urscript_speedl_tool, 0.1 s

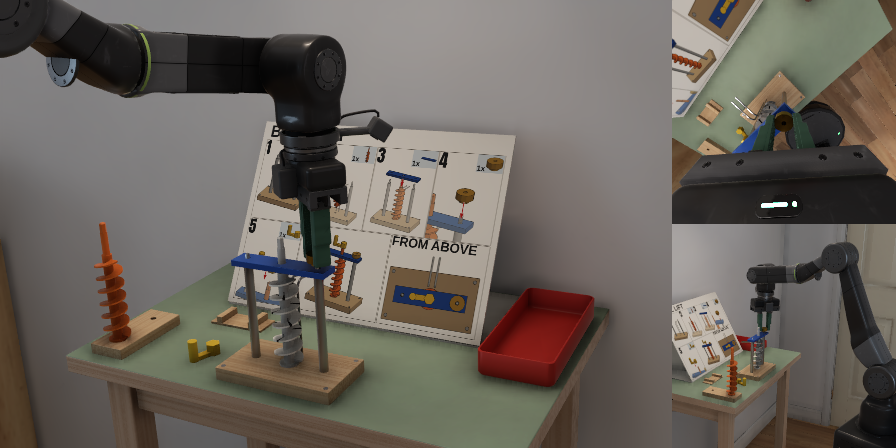R -42 352 990, 0 100 1, 36 1 -93, 25. Camera 531, -2 31 95, 100 5 0

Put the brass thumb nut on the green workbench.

speedl(in_tool([0.000, 0.000, -0.027, 0.00, 0.00, 0.00]), a=5)
rq_move(255)
